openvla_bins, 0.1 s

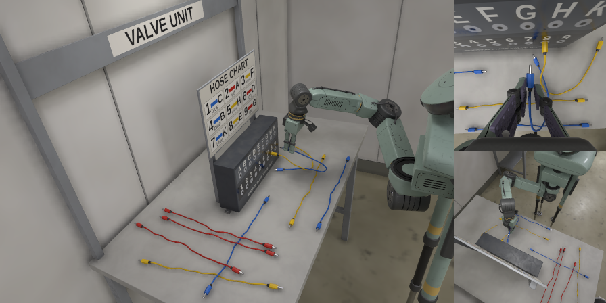R 264 -20 1401, -5 78 62, 53 -51 68, 14. Base. Camera 934, -11 -83 -54

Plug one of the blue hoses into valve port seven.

121 136 139 128 126 127 0 128 128 128
